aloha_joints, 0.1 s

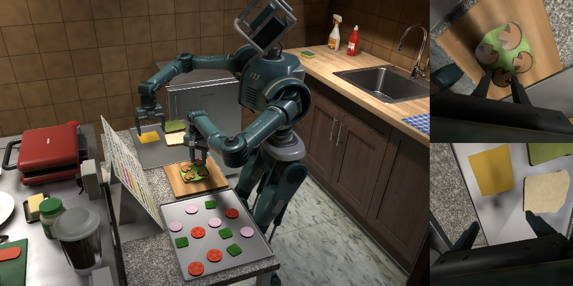R joints 85 30 -92 80 -93 85 132, 532 -151 92, 0 0 -100, -99 -15 0, 100. L joints 75 36 -89 118 -104 89 -48, 365 103 62, 0 0 -100, 77 -64 0, 41. Torso joints 454. Base. Camera 601 1332 915, -21 -83 -52, -97 24 0
[1.310, 0.636, -1.556, 2.060, -1.823, 1.545, -0.836, 0.37, 1.490, 0.528, -1.604, 1.403, -1.626, 1.489, 2.302, 0.91, 0.454, 0.000, 0.000, 0.000]

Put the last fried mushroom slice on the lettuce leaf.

[1.287, 0.633, -1.573, 2.047, -1.853, 1.524, -0.841, 0.37, 1.490, 0.528, -1.604, 1.404, -1.626, 1.488, 2.302, 0.91, 0.454, 0.000, 0.000, 0.000]
